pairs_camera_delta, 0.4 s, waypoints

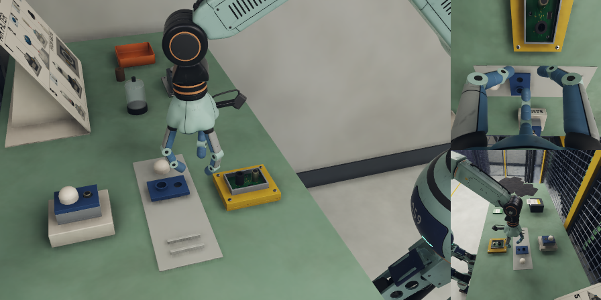R -54 22 931, 4 81 58, -22 57 -79, 45, tips 0 -31 147, 27 15 147, -26 15 147. Base. Camera 620, -1 -82 -57

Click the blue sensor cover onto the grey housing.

position x=-62 y=+11 z=+6 rotation rx=-1.2 ry=-1.3 rz=+2.0 grip=+31 thumb thumb_x=+0 thumb_y=-16 thumb_z=+0 index index_x=+13 index_y=+8 index_z=+0 middle middle_x=-14 middle_y=+8 middle_z=+0 | base forward=+0 left=+0 turn_left=+0.0
